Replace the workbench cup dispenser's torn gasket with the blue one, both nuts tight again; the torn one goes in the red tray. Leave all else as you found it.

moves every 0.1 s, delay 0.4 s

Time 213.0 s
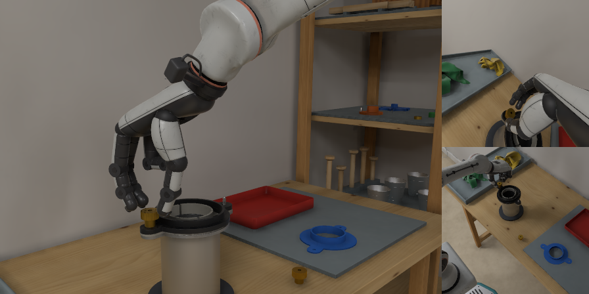C510 R469548420498600501415498553034t522539676i534594678m509593677r486557594l470556584e591449358

R500499500501538499500
R500499500501542499500
R500500500501544498500
R500501500501546498500
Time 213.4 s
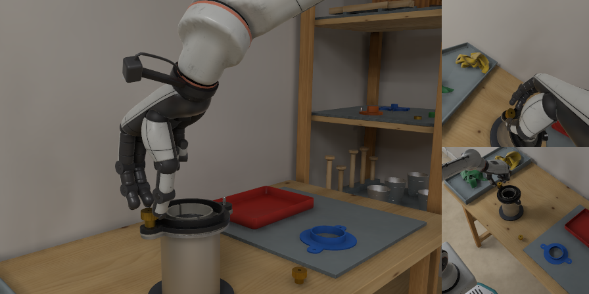C510 R471548420499600501437498578034t522539676i534594678m509593677r486557594l470556584e588449357

R500503500500547498500
R501505501500548498500
R501505501500547498500
R501505500499543498500t500504500i500495500m500496500
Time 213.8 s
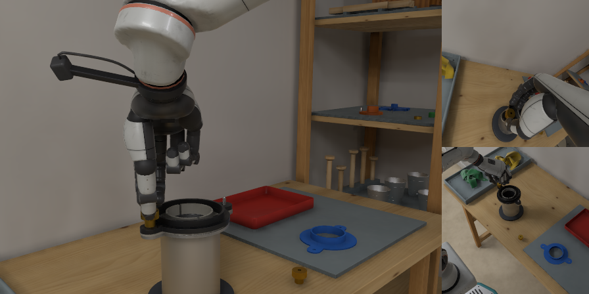C510 R474547420500600502493498600034t522539676i534594678m509594677r486557594l470556584e574453359

R501504499499536499500t500505500i500494500
R501503500499525499500i500494499m500496500
R501501500499512499500t500504500i500494499m500496500
Rt500499500i500495500m500496500
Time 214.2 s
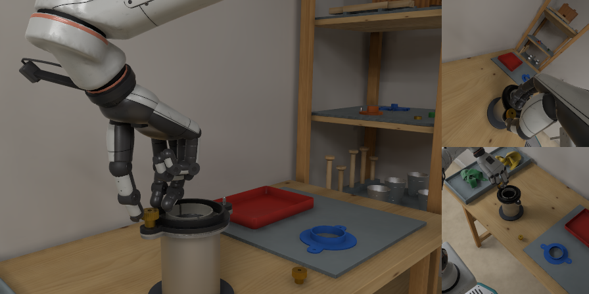C510 R476549418502600502559498580034t522539676i534594678m509594677r486557594l470556584e552464363

R502499500500501500500i500501500m500496500
Rt500507498i499499499m500498499r500500499
R501500499500500500500t501517496i498494498m499494497r500500496l500501497
Rt501521494i498491497m499492496l501500496
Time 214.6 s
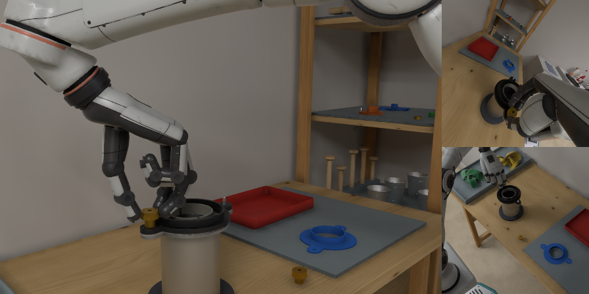C510 R476550416503600500585498552023t522543677i534586678m509588678r486557594l470556584e542474368

R502499500t501516496i499492498m500493497r500500496l501501496
R502499500500499500500t501519494i498490497m500492496r500500496l501501496
R502499500500491500500t502522493i498489497m500490496r500500496
R502498500500480500500t502523492i498489496r500501496l500501497
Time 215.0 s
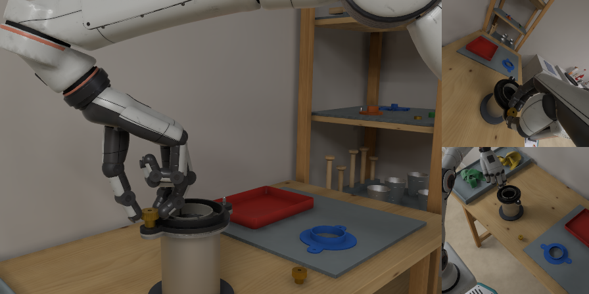C510 R476550416503600500586498551020t522545676i534586677m509586677r486557592l470556583e541474368

R503498500500469500500t502523493r500501496l500501497
R503498500500461501500r499501496l500501497
R503498500500456501500
R503498500501455501500r499501497l500501497
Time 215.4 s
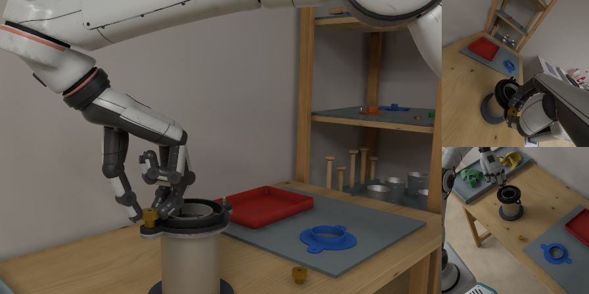C510 R476550416503600500583497556018t522546676i533585678m509586677r486557587l470557578e542473367

R503498500501454501500
R503498500501454501500r500502498
R503498500500455501500
R503498500500458502500
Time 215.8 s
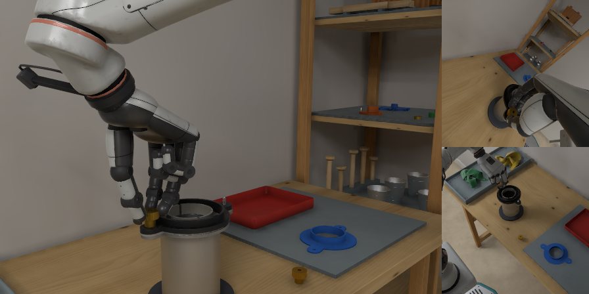C510 R475550418503600501542498591018t522545676i534584677m509585677r486558582l469558574e557461362

R503499500500461502500r500502499
R503499501500464502500
R503499501500470502500
R503499501500475502500
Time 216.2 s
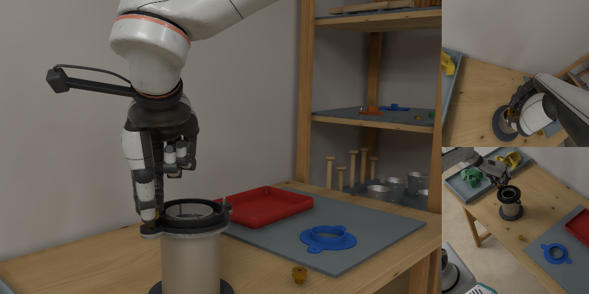C510 R473550420502600502475499597018t522546676i534584677m509585677r486559580l469559572e577452358

R502499501500479501500
R502499501500481501500t500522492
R502499501500482501500
R502499502499483501500
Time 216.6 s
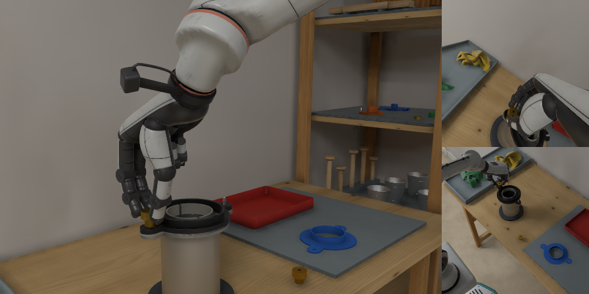C510 R470550420500600502429498571018t522546676i534585677m509585677r486561579l469559572e588449358

R502499502499483501500
R502499501499483501500
R502499501500482501500
R502499502500480500500
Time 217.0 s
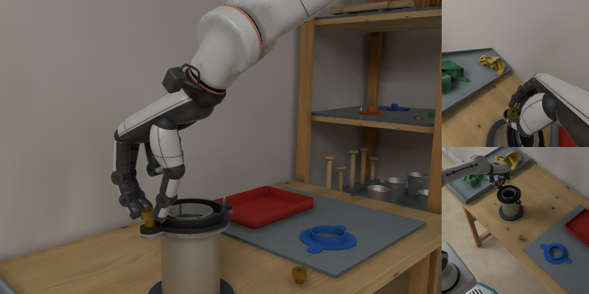C510 R469550419499600503412498547017t522547676i534585677m509586677r486561579l469559572e590449358

R501499502499479500500
R501499502499476501500
R501499502499472501500
R501500502499468500500
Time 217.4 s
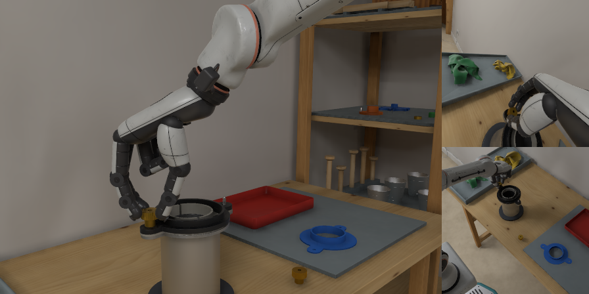C510 R468550419498600502402498522017t522547676i534585677m509586677r486561579l469559572e589450360

R501500502499463500500
R500499502499459500500
R500499502499455500500
R500500502498454499500
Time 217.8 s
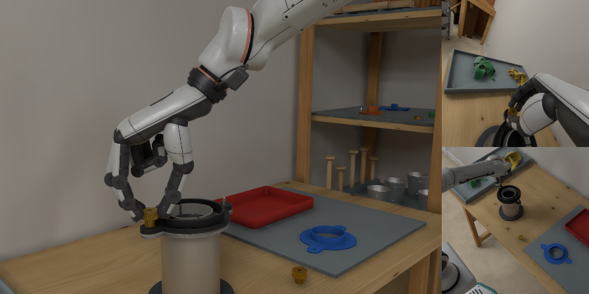C510 R467550417497600502401498486018t522547676i534585677m509586677r486561579l469559572e584451366

R500500501498454499500
R500499501499457499500
R500499501499464499500
R500500500499473498500t500515495i498492497m500493497
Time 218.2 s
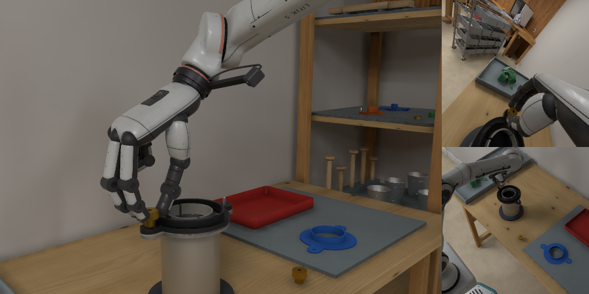C510 R467550415496600501426498432018t522547676i534585677m509586677r486561579l469559572e572458378

R500499500499486498500t500504499i499498499m500498499
R500498500499498499500t500499500i500501500m500501500
R501495500500511499500t500499500i500501500m500501500
R501493499500523499500t500499500i500501500m500502500
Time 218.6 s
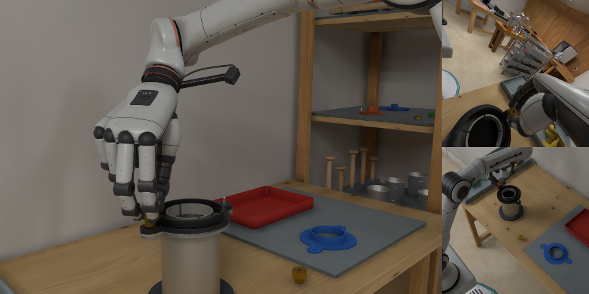C510 R468550413497600498480498402017t522547676i534585677m509586677r486561579l469559572e556470388

R502492499500534500500t500498500i500502500m500502500
R503494500500542501500t500495500i500505500m500505500r500499502l500499502
R503495500501546501500t499495500i500505500m500505500r500498506l500498505
R502497499501547502500i500504500r500497510l501497508
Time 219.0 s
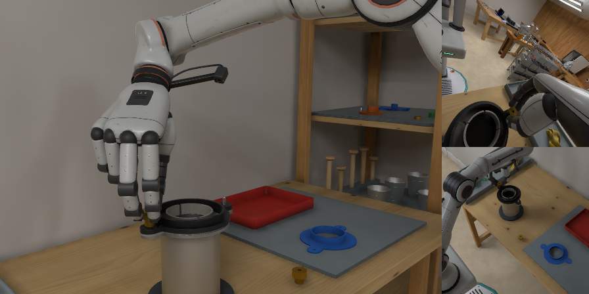C510 R468550412498600497486497401022t522544676i534587678m509588678r486561579l469559572e554472390

R502498499501545502500l501499505
R503498499501542502500r500500503l500500504
R502498499502538502500r500500503l500500502
R502498499502534502500l500500502
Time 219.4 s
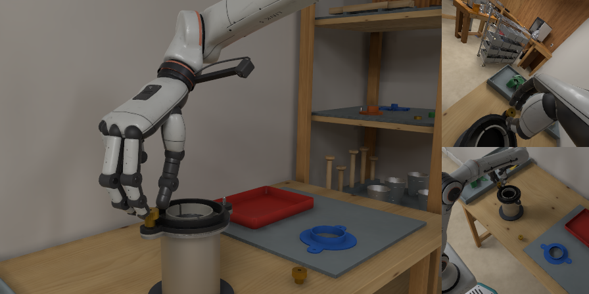C510 R467548415499600498434498425031t522540676i534592678m509592677r486559582l469558574e568460381

R501498499502529501500r500500503l501500502
R501498500502525500500r500500503l501500502
R501499499502523500500
R501499499502521501500l500499501
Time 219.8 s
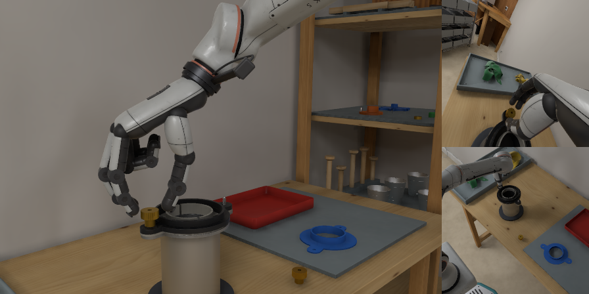C510 R467548417499600499402498479034t521539676i534593678m509594677r486558589l469557581e582452368

R501498499501519501500l500499501
R501498499501517500500
R501499499501517500500
R501499499501518500500
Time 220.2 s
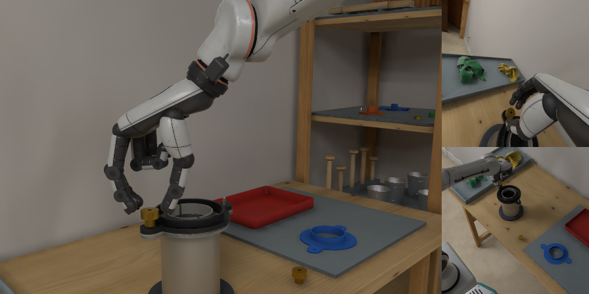C510 R468548419499600500402499519034t521539676i534594678m509594677r486558593l470556583e589450361

R501499500501518499500
R500499501501520499500
R500499500501522499500
R500498500501525499500
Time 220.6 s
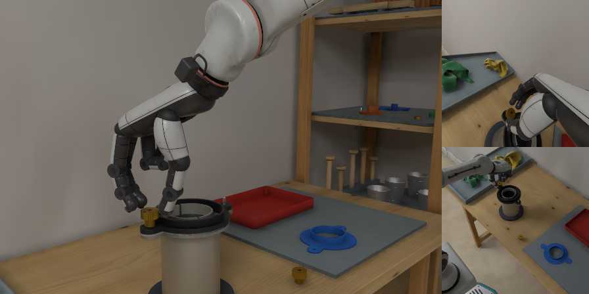C510 R469548420498600501411498545034t521539676i534594678m509594677r486558594l469555584e591449358

R501499500501531499500
R500499500502537499500
R500499500502541499500
R499499500501543499500
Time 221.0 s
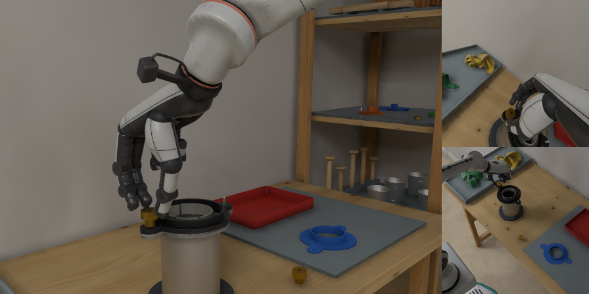C510 R470548420499600501428498570034t521539676i534594678m509594677r486558594l469555584e590449357

R500501501500545498500
R500503501500547498500
R500505501500548498500
R500505500500548498500
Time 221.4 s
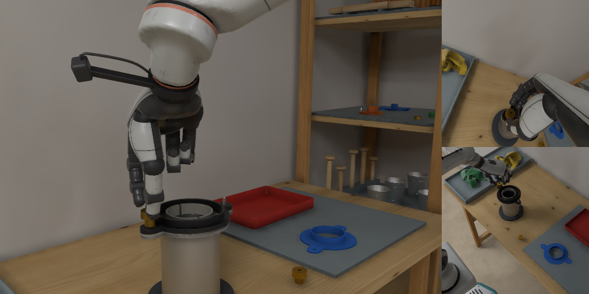C510 R473547420499600502474498596034t521539676i534594678m509594677r486558594l469555584e580451358

R501505500499544498500t500502500i500498500m500498500
R501504500499537499500t500504500i500496500m500496500
R501503500499528499500
R502502499499515499500t500503500i500496500m500496500
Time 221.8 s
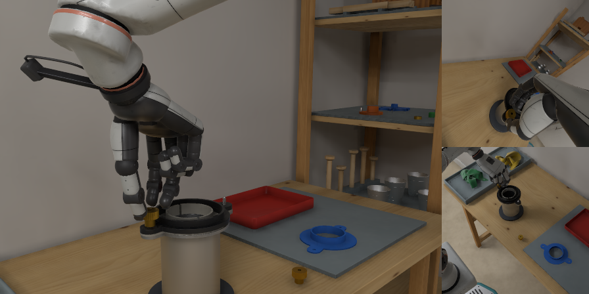C510 R475548419501600502542498591034t521539676i534594678m509594677r486558594l469555584e558460361

Rt500503500i500496500m500496500
Ri500496500m500496500
Rt500498500i500496500m500496500
Ri500496500m500501500
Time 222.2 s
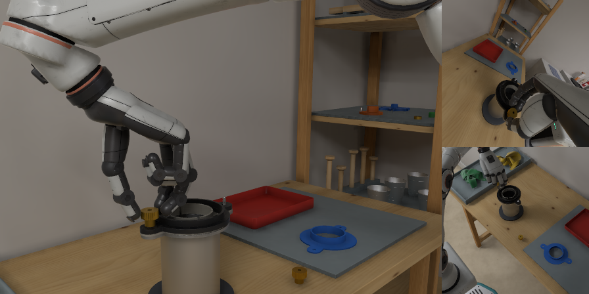C510 R476550416502600501584498555027t521542676i534590678m509590677r486558594l469555584e543473368

Ri499496500m500501500
R501499499500498500500t500501500i499500500m500499500
R501499499500488500500t501510498i499497498m500494498r500500498l501500498
R502499499500477501500t501515497i499494498m499492498r500500496l501501496
